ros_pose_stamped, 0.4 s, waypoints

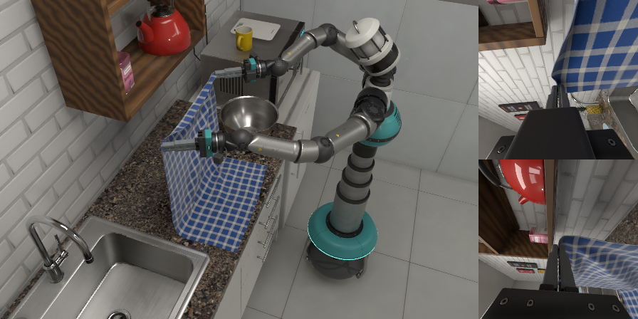R 567 269 1338, 84 55 0, 0 0 -100, 2. L 563 680 1334, 89 46 -2, -2 -1 -100, 2. Camera 8 1523 2241, 25 -67 -70, -93 -36 0
right_pose: {position: {x: 0.5674, y: 0.2695, z: 1.3382}, orientation: {x: -0.622, y: 0.338, z: -0.335, w: 0.622}}
right_gripper: {position: 0.0019}
left_pose: {position: {x: 0.5630, y: 0.6800, z: 1.3337}, orientation: {x: -0.610, y: 0.370, z: -0.365, w: 0.598}}
left_gripper: {position: 0.0018}

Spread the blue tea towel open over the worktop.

right_pose: {position: {x: 0.6168, y: 0.2655, z: 1.2758}, orientation: {x: -0.638, y: 0.321, z: -0.311, w: 0.627}}
right_gripper: {position: 0.0000}
left_pose: {position: {x: 0.6074, y: 0.6751, z: 1.2731}, orientation: {x: -0.635, y: 0.362, z: -0.340, w: 0.591}}
left_gripper: {position: 0.0000}
